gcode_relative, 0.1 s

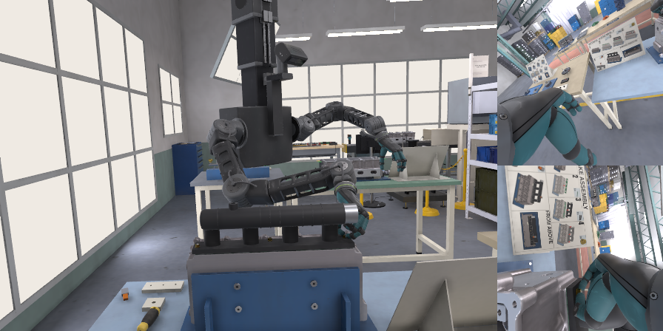R 668 -310 257, -7 -66 -74, 99 -16 5, 0, tips 16 34 107, 19 55 108, 6 44 68, -10 40 60. L 431 397 348, 0 -1 -100, -99 17 0, 80, tips 15 1 124, 23 -95 125, 6 -95 126, -10 -40 66. Base. Camera 1209 -1083 583, -76 63 -12, 64 76 -5

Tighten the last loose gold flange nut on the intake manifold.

T1 G91 G1 X0.0 Y0.0 Z0.0 A0.0 B-0.2 C-0.7 S0.0
T1 M100 (middle) 0.0 0.0 -1.0
T2 G91 G1 X0.0 Y0.0 Z0.0 A0.0 B0.0 C0.0 S80.3
